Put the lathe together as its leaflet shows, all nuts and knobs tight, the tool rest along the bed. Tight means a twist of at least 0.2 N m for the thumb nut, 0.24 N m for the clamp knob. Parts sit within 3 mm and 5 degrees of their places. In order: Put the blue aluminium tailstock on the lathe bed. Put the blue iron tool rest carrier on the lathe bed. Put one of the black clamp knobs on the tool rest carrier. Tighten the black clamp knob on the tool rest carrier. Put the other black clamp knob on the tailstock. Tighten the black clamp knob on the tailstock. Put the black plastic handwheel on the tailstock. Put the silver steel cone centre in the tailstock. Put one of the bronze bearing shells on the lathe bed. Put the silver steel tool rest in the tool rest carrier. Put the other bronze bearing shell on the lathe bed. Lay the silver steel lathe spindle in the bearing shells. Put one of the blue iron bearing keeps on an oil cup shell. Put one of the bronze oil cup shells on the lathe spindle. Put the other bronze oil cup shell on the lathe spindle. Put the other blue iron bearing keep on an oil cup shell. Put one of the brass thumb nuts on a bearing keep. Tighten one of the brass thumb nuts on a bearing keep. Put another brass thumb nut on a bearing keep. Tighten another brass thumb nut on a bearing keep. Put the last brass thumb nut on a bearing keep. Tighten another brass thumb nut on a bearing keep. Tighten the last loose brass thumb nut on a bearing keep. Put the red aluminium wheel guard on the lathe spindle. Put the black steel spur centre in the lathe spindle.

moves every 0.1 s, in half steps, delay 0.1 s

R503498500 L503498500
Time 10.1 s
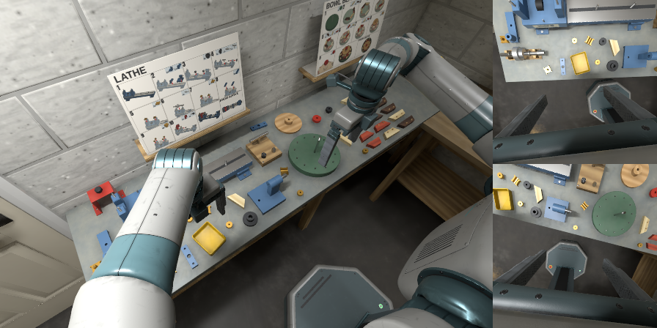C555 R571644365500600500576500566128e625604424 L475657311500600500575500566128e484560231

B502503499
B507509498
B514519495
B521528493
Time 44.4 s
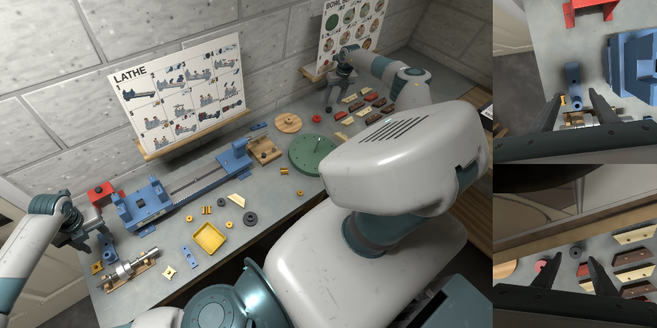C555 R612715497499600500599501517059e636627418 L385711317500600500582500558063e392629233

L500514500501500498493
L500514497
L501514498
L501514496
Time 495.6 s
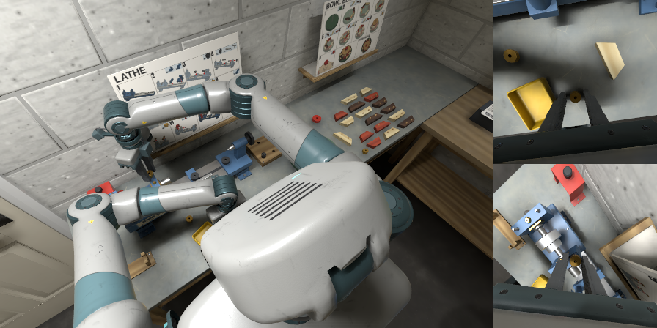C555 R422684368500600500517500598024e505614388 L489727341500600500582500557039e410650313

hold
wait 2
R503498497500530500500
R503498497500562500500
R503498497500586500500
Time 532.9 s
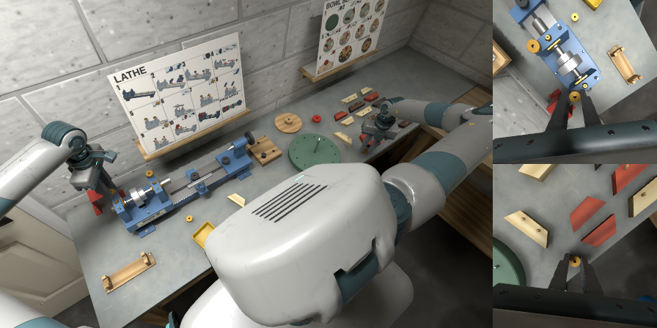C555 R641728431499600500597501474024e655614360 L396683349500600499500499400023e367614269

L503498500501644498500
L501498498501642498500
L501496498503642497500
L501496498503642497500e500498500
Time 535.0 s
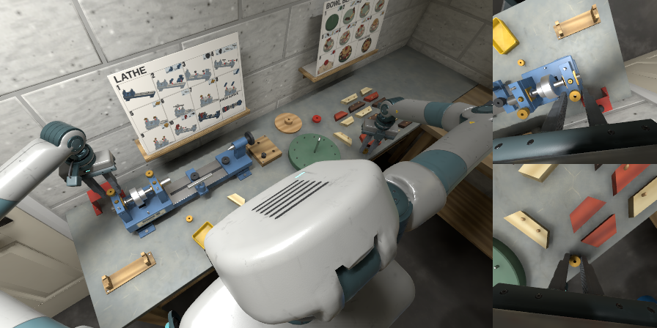C555 R641728431499600500597501474024e655613360 L396682349501600500412501453034e367615268

L500500497497362500500
L500498497497362500500
L500498497498362499500e502496507
Re495498509 L500498497500362500500
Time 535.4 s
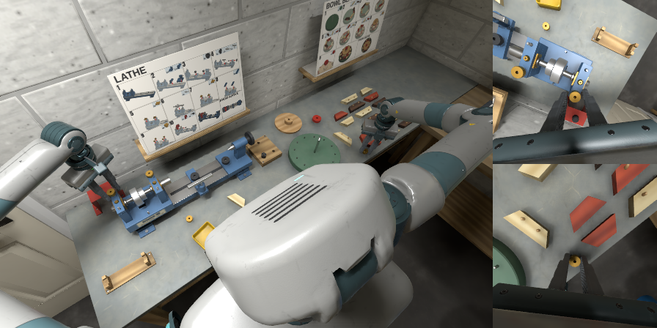C555 R641728431499600500597500474024e655615360 L396683349501600500471500404034e367615268

L498500496500362500500
L500498497500362500500
L500500497499362502500
L500498497499362502500
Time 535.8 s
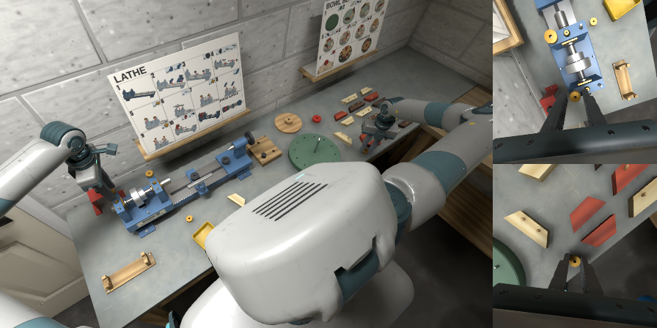C555 R641728431499600500597501474024e655614360 L396683349501600500547500412034e367614268

L500498497500362500500
L500498497500360500500
L498500496498360499500
L498498499498362499500e502498507
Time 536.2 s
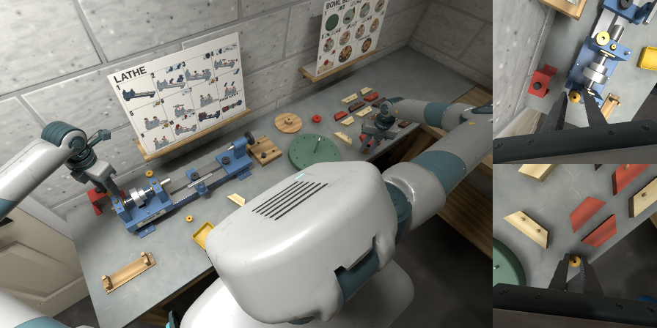C555 R641728431499600500597501474024e655614360 L396683349500600500596500471034e367616268

Re496502505 L498498499498362499500
L500498497500362500500
L500496497500362500500
L501500496500362500500
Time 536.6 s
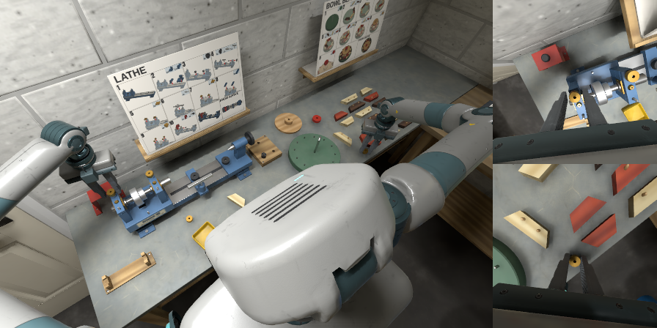C555 R641728431499600500597501474024e655614360 L396682349501600500588500548034e367615269

L500498497500362500500
L500498497500360500500
L500498497500360500500
L500498497500362500500e502504504
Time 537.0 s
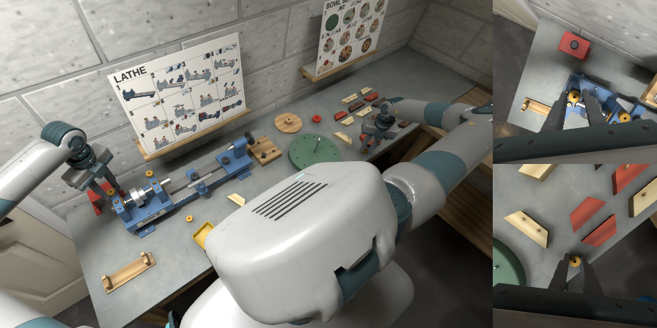C555 R641728431499600500597501474024e655614360 L396682349501600500528500596034e367616268

L498498496500378500500
L498500496500404500500
L498500496500438500500
L500500497500468500500
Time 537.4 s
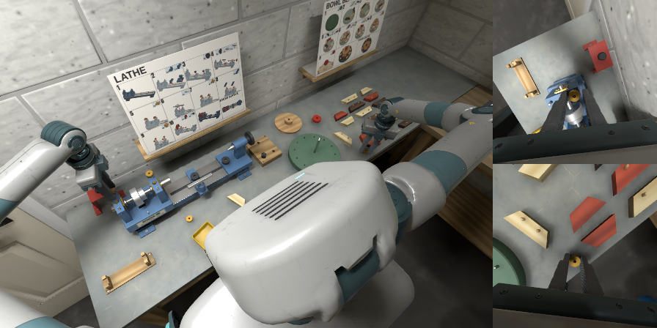C555 R641728431499600500597501474024e655614360 L396682349500600500458500591034e367616268

L500500497
L500500497500496500500
L500498497500500500465
L500498497
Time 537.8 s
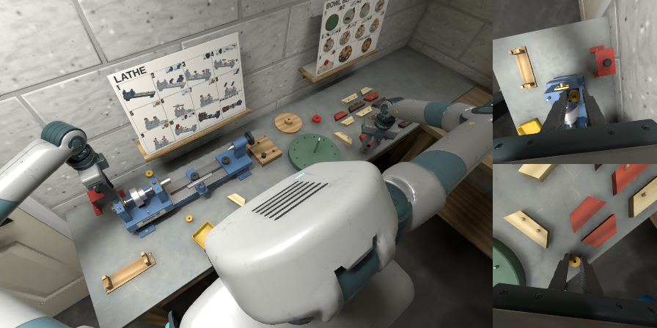C555 R641728431499600500597501474024e655614360 L396683349500600500445500584034e367617268

hold
hold
hold
hold
L498498499501544498500
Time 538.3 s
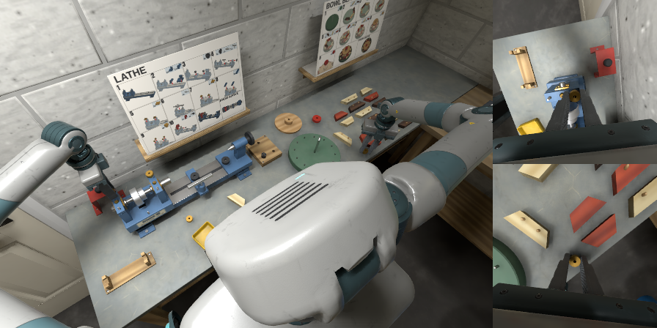C555 R641728431499600500597501474024e655614360 L396683349500600500446501584023e367617269

L500498497501590498500e500492503
L500498497501626498500
L500498497503638500500
L498498499502642501500
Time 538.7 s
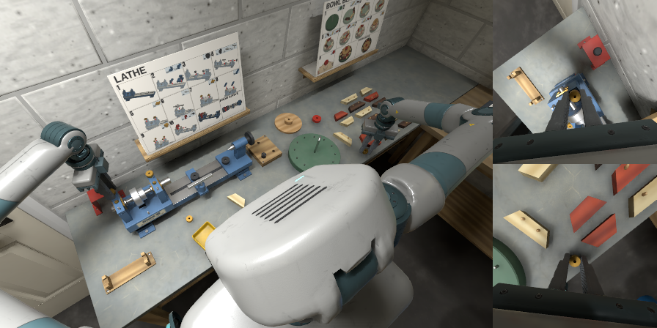C555 R641728431499600500597501474024e655615360 L396683349501600500490500600023e367616268

L498498499503642500500
L498498499503642500500e502496504
L498498499503642500500
L500498500503642500500
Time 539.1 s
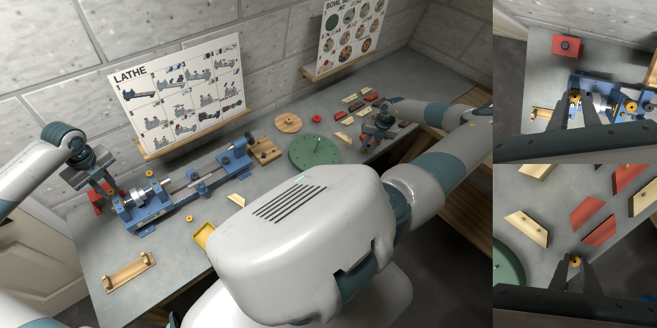C555 R641728431499600500597501474024e655615360 L396683349501600500565500576023e367617268

L500498500503644500500
L500498500503644500500e502498504
L500498500503642500500
L500498500503642500500
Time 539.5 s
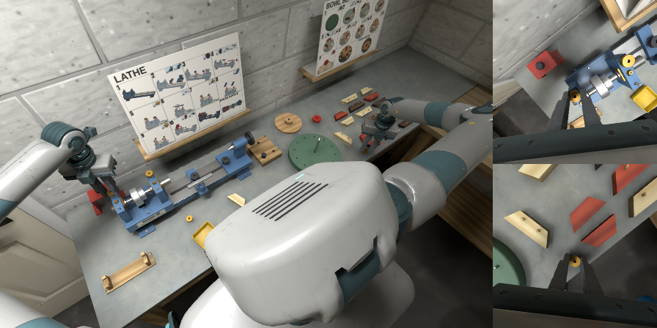C555 R641728431499600500597501474024e655614360 L396683349501600499600499504023e367616268

L502498501503642500500
L502498501501642498500e500496503
L502498501501642498500
L501498498501642498500
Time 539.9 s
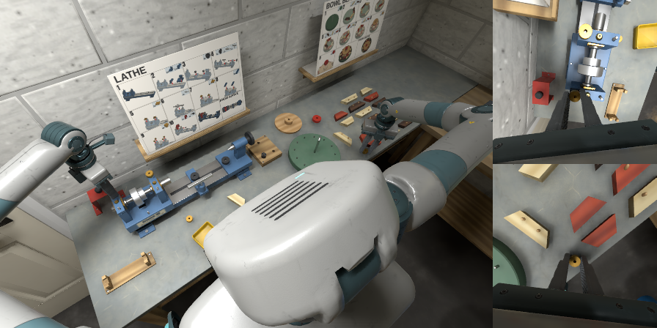C555 R641728431499600500597501474024e655614360 L396683349500600499572499431023e367616269

L501498498503644500500
L501498498503644500500e500496500
L498498499503642500500
L498498499503642500500
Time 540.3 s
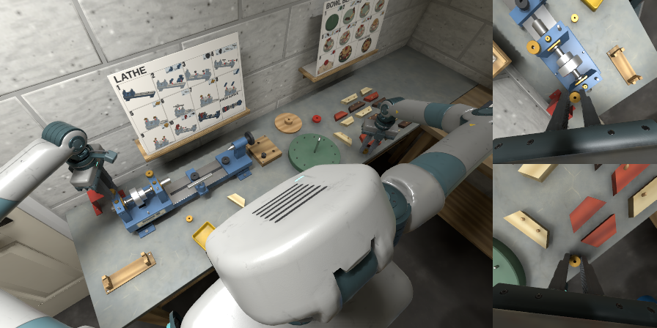C555 R641728431499600500597501474024e655615360 L396683349500600499499499400022e367616269

L498498499503642500500
L498498499503642500500e502498504
L497498500503642500500
L499498502501642498500
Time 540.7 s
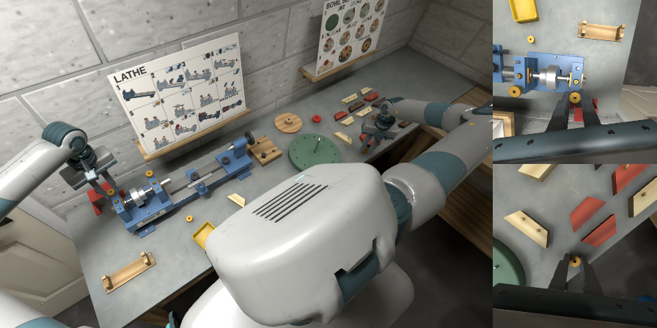C555 R641728431499600500597501474024e655614360 L396683349500600499427500431022e367615269

L499498502501636498500
L499498502501598498500
hold
L502498501
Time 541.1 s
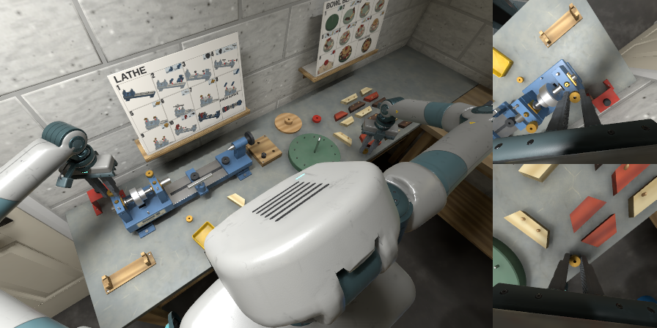C555 R641728431499600500597501474024e655614360 L396683348500600499400500493022e367615269

hold
hold
L500498497500500500500
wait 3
L500498497500500500500
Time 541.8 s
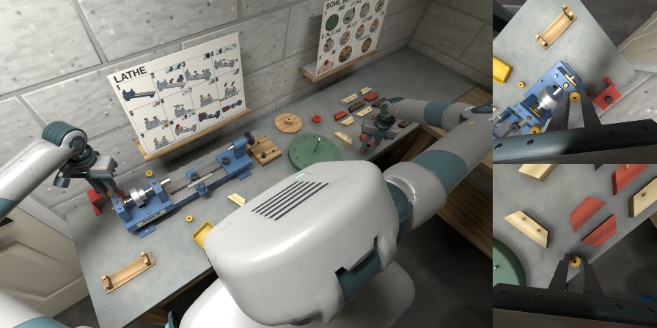C555 R641728431499600500597501474024e655614360 L396683348500600499400500498022e367615269

hold
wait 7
L500498497500500500515
L500498497500500500513
hold
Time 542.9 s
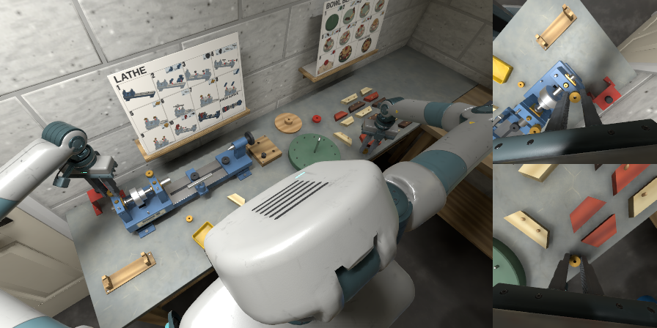C555 R641728431499600500597501474024e655614360 L396683349500600499400500498037e367615269

hold
L500498497503480500500
L500498500503438500500
L500498500503398500500
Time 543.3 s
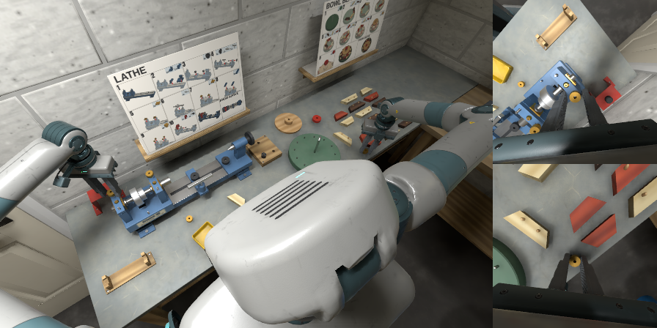C555 R641728431499600500597501474024e655614360 L396683349500600499400500497035e367615269

L500498500500374500500
L501498498500364500500e502502504
L501498498500362500500
L500498497500362500500
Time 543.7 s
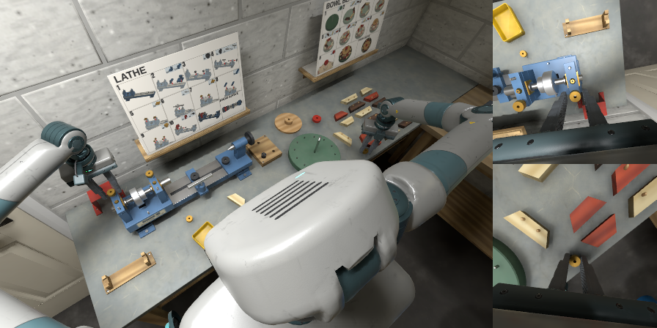C555 R641728431499600500597501474024e655614360 L396683349501600500421500438035e367616268

L500500497500362500500e502502504
L498500496500362500500
L498498496500362500500
L500498497498362499500
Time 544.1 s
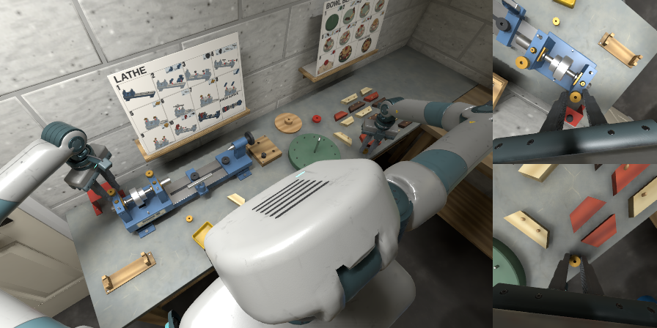C555 R641728431499600500597501474024e655613360 L396683349500600500488500401035e367616268

L500498497498360499500e502498507
L500498497498360499500
L500498497499362502500
L498498496499362502500
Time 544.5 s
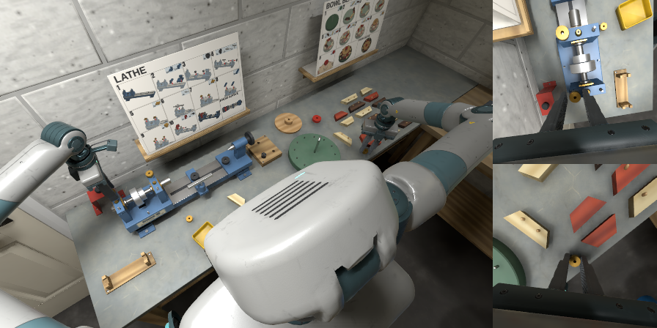C555 R641728431500600500597500474024e655614360 L396683349501600500562499422035e367617268

L500498497500362500500
L500498497500362500500
L500498497500362500500e502502504
L500498497498362499500
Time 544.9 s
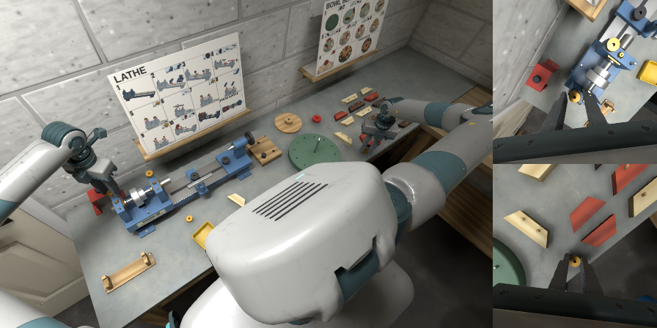C555 R641728431499600500597501474024e655614360 L396683349500600500599500489035e367618268

L500498497498360499500
L500498497500360500500
L500498497500362500500e502502504
L498500496500362500500
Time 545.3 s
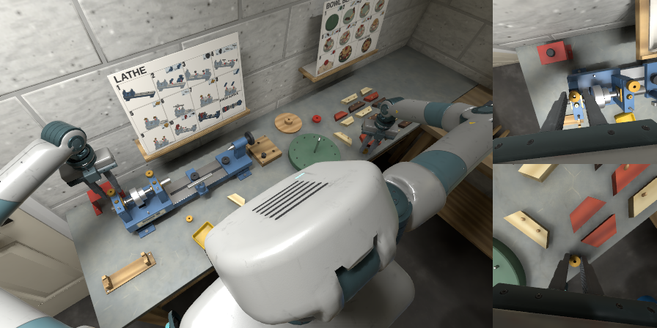C555 R641728431499600500597501474024e655614360 L396683349501600500577500563035e367618269

L498500496500362500500
L498500496500362500500
L500498497500362500500e502502504
L500498497500374500500
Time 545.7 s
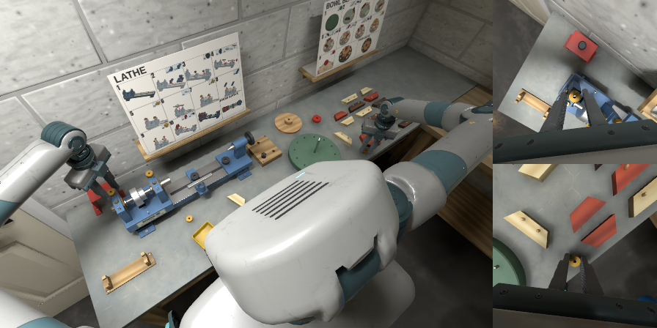C555 R641728431499600500597501474024e655614360 L396683349500600500510500600035e367619268

L500500497500400500500
L500502497500434500500
L500500497500466500500
hold
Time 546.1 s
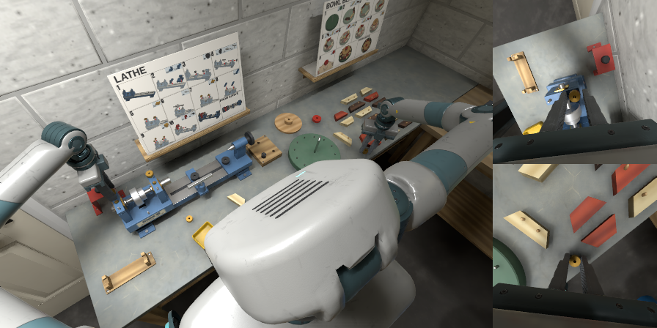C555 R641728431499600500597501474024e655613360 L396683349500600500451500587035e367619268

hold
L500498497501500498465
hold
L500500497500500500500
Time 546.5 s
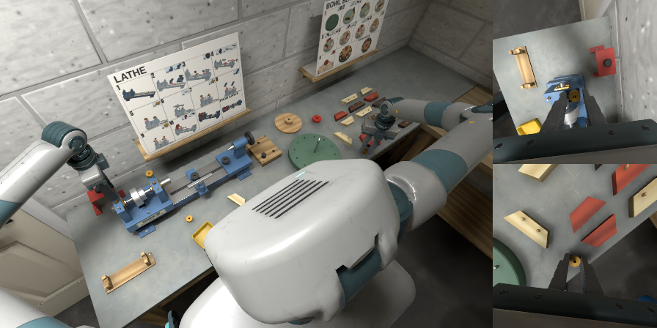C555 R641728431499600500597501474024e655613360 L396683349500600500446500584035e368619269

hold
hold
hold
L498500499500544500500
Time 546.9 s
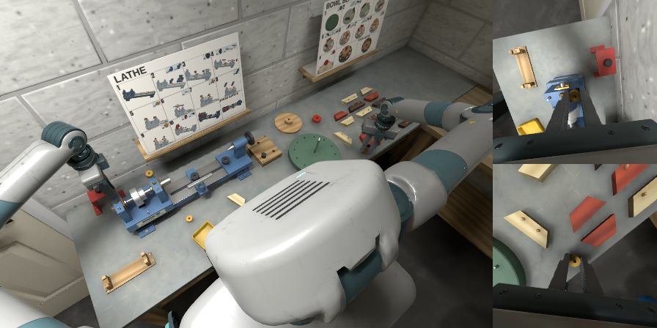C555 R641728431499600500597501474024e655613360 L396683349501600500445501584023e368620269

L497500497501590498500
L498500496501626498500e500494503
L498500496501638498500
L500500497502642501500
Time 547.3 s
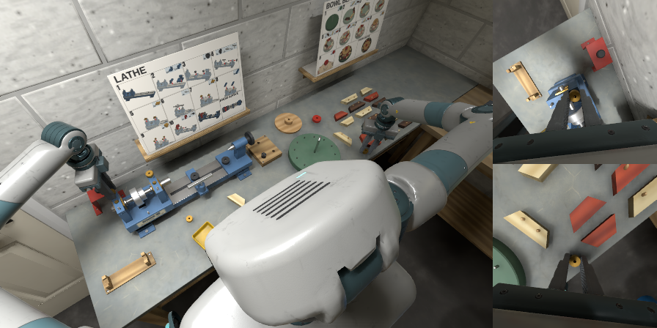C555 R641728431499600500597501474024e655614360 L396683349501600500480501598023e367619268

L498498499503644500500
L498498499503644500500e500492503
L498498499503644500500
L498498499503644500500
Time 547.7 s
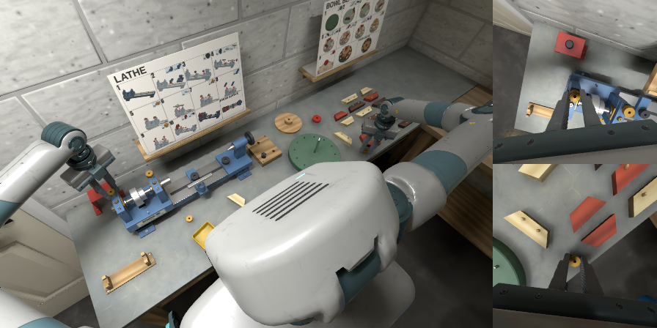C555 R641728431499600500597501474024e655614360 L396683349501600500557500582023e367619268

L498498499502644501500
L498498499502642501500e502494504
L498498499503642500500
L500498500503642500500
